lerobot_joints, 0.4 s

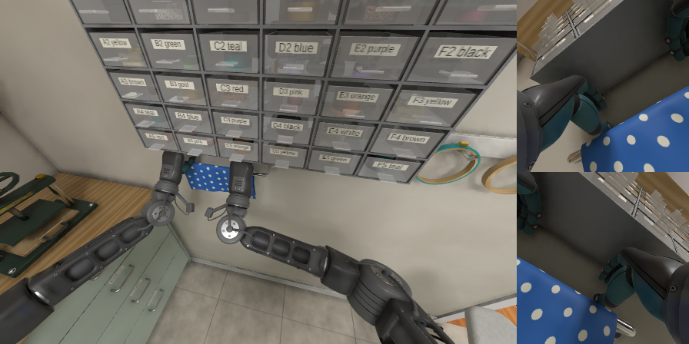R joints 61 10 -71 85 -59 -81 84, 690 -13 1176, 95 -30 -12, 12 -3 99, 30, tips 15 24 125, 21 69 125, 4 70 125, -13 70 121. L joints 68 44 -76 87 -74 -39 143, 752 164 1176, 94 -33 -12, -12 3 -99, 31, tips 15 -24 125, 21 -70 125, 4 -70 125, -13 -69 122. Torso joints 332. Base. Head -6 41. Camera 244 -8 1504, 75 -7 -66, -10 -100 0
{"right_j1.pos": 61.1, "right_j2.pos": 10.2, "right_j3.pos": -71.2, "right_j4.pos": 84.7, "right_j5.pos": -59.2, "right_j6.pos": -80.9, "right_j7.pos": 84.4, "right_grip.pos": 31, "right_thumb_x.pos": 15.1, "right_thumb_y.pos": 24.2, "right_thumb_z.pos": 124.5, "right_index_x.pos": 20.7, "right_index_y.pos": 69.2, "right_index_z.pos": 125.0, "right_middle_x.pos": 4.2, "right_middle_y.pos": 69.6, "right_middle_z.pos": 125.2, "right_ring_x.pos": -12.6, "right_ring_y.pos": 69.8, "right_ring_z.pos": 121.4, "left_j1.pos": 68.4, "left_j2.pos": 44.4, "left_j3.pos": -76.2, "left_j4.pos": 87.1, "left_j5.pos": -73.6, "left_j6.pos": -38.7, "left_j7.pos": 143.2, "left_grip.pos": 32, "left_thumb_x.pos": 15.1, "left_thumb_y.pos": -23.9, "left_thumb_z.pos": 124.9, "left_index_x.pos": 20.9, "left_index_y.pos": -69.5, "left_index_z.pos": 125.4, "left_middle_x.pos": 3.9, "left_middle_y.pos": -69.9, "left_middle_z.pos": 125.3, "left_ring_x.pos": -12.6, "left_ring_y.pos": -69.5, "left_ring_z.pos": 121.8, "t1.pos": 331.8, "forward.pos": 0.0, "left.pos": 0.0, "turn_left.pos": 0.0, "pan.pos": -5.7, "tilt.pos": 41.3}

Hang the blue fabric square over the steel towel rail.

{"right_j1.pos": 61.7, "right_j2.pos": 10.5, "right_j3.pos": -72.6, "right_j4.pos": 84.8, "right_j5.pos": -63.7, "right_j6.pos": -81.8, "right_j7.pos": 86.1, "right_grip.pos": 34, "right_thumb_x.pos": 15.0, "right_thumb_y.pos": 22.9, "right_thumb_z.pos": 124.6, "right_index_x.pos": 20.7, "right_index_y.pos": 68.9, "right_index_z.pos": 124.9, "right_middle_x.pos": 4.2, "right_middle_y.pos": 70.1, "right_middle_z.pos": 125.2, "right_ring_x.pos": -12.5, "right_ring_y.pos": 70.0, "right_ring_z.pos": 121.7, "left_j1.pos": 67.5, "left_j2.pos": 44.5, "left_j3.pos": -75.5, "left_j4.pos": 87.4, "left_j5.pos": -78.4, "left_j6.pos": -43.2, "left_j7.pos": 146.1, "left_grip.pos": 33, "left_thumb_x.pos": 15.8, "left_thumb_y.pos": -23.2, "left_thumb_z.pos": 124.3, "left_index_x.pos": 21.0, "left_index_y.pos": -70.0, "left_index_z.pos": 125.5, "left_middle_x.pos": 4.0, "left_middle_y.pos": -69.8, "left_middle_z.pos": 125.3, "left_ring_x.pos": -12.4, "left_ring_y.pos": -68.9, "left_ring_z.pos": 121.6, "t1.pos": 331.7, "forward.pos": 0.0, "left.pos": 0.0, "turn_left.pos": 0.0, "pan.pos": -5.8, "tilt.pos": 41.3}
